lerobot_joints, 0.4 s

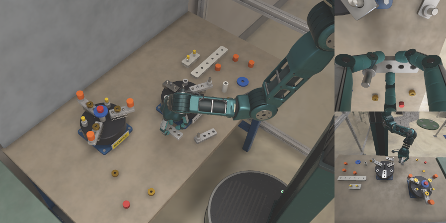R joints -29 12 87 -37 -85 -110, 457 132 105, 0 1 -100, -74 68 1, 30, tips 0 -19 150, 16 9 150, -28 16 152. Torso joints 842. Camera 120 824 1221, 28 -53 -80, -88 -48 1
{"j1.pos": -28.7, "j2.pos": 12.3, "j3.pos": 86.7, "j4.pos": -37.3, "j5.pos": -85.0, "j6.pos": -110.0, "grip.pos": 20, "thumb_x.pos": 0.0, "thumb_y.pos": -19.4, "thumb_z.pos": 149.5, "index_x.pos": 15.8, "index_y.pos": 9.1, "index_z.pos": 150.1, "middle_x.pos": -27.7, "middle_y.pos": 16.0, "middle_z.pos": 152.2, "t1.pos": 842.0}

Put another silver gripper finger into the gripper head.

{"j1.pos": -23.8, "j2.pos": 15.8, "j3.pos": 89.9, "j4.pos": -35.2, "j5.pos": -87.4, "j6.pos": -117.6, "grip.pos": 10, "thumb_x.pos": 0.0, "thumb_y.pos": -13.8, "thumb_z.pos": 147.0, "index_x.pos": 5.0, "index_y.pos": 3.1, "index_z.pos": 144.4, "middle_x.pos": -10.2, "middle_y.pos": 5.7, "middle_z.pos": 145.1, "t1.pos": 842.0}
